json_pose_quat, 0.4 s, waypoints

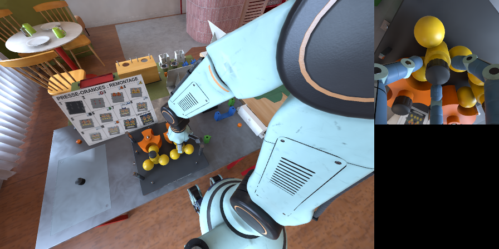R 277 120 936, 0 0 -100, -18 98 0, 45, tips 0 -30 146, 27 16 146, -27 15 146. Base. Camera 38 183 1489, 49 -21 -85, -38 -92 0
{"arm": {"position": [0.277, 0.120, 0.936], "rotation": [0.002, -0.090, 0.996, 0.000], "gripper": 0.045, "thumb": [0.000, -0.030, 0.146], "index": [0.027, 0.016, 0.146], "middle": [-0.027, 0.015, 0.146]}, "base": [0.000, 0.000, 0.000]}

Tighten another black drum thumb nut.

{"arm": {"rotation": [0.001, -0.495, 0.869, 0.001], "index": [0.027, 0.016, 0.147]}}
